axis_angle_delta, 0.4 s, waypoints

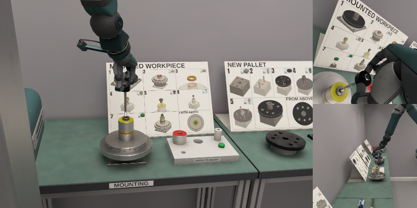R 459 -301 234, 1 -1 -100, 78 -63 1, 14, tips 17 26 107, 18 66 108, 6 44 63. Camera -328 -173 483, 90 -26 -35, -27 -96 3

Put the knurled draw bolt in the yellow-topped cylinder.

position: 0.0 0.0 -0.9; rotation: -0.52 -0.85 0.07 0.3; gripper: 0.0; thumb: 0.1 0.9 -0.4; index: 0.2 -1.0 -0.5; middle: 0.0 0.0 0.0
